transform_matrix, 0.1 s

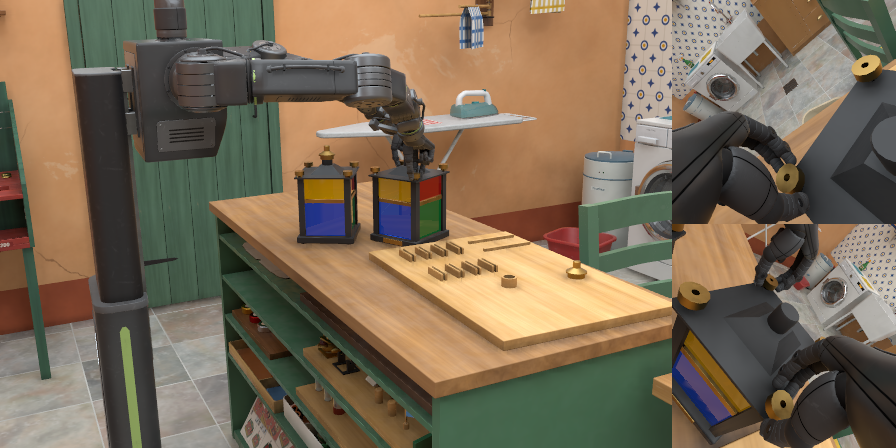R 619 28 192, -1 -2 -100, 75 66 -2, 28, tips 12 19 104, 20 59 105, 5 59 105, -9 34 50, -18 34 45. L 670 196 191, -1 -1 -100, -98 -20 1, 25, tips 13 -20 104, 20 -57 105, 6 -58 105, -8 -35 47, -18 -35 42. Base. Camera -190 -1626 572, 33 91 -26, 94 -35 -3
right matrix: -0.663 0.748 -0.012 0.619 0.748 0.663 -0.016 0.028 -0.004 -0.020 -1.000 0.192; gripper: 0.028; thumb: 0.012 0.019 0.104; index: 0.020 0.059 0.105; middle: 0.005 0.059 0.105; ring: -0.009 0.034 0.050; little: -0.018 0.034 0.045
left matrix: 0.195 -0.981 -0.012 0.670 -0.981 -0.195 -0.008 0.196 0.006 0.014 -1.000 0.191; gripper: 0.025; thumb: 0.013 -0.020 0.104; index: 0.020 -0.057 0.105; middle: 0.006 -0.058 0.105; ring: -0.008 -0.035 0.047; little: -0.018 -0.035 0.042
base: 0.000 0.000 0.000

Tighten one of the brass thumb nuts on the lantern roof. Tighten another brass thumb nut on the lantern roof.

right matrix: -0.958 0.288 0.000 0.623 0.288 0.958 -0.003 0.028 -0.001 -0.003 -1.000 0.193; gripper: 0.019; thumb: 0.012 0.024 0.104; index: 0.020 0.055 0.105; middle: 0.006 0.055 0.105; ring: -0.009 0.034 0.055; little: -0.018 0.033 0.049
left matrix: 0.688 -0.726 0.001 0.672 -0.726 -0.688 -0.004 0.196 0.003 0.002 -1.000 0.192; gripper: 0.018; thumb: 0.013 -0.025 0.104; index: 0.020 -0.054 0.106; middle: 0.005 -0.054 0.106; ring: -0.008 -0.034 0.055; little: -0.017 -0.033 0.050
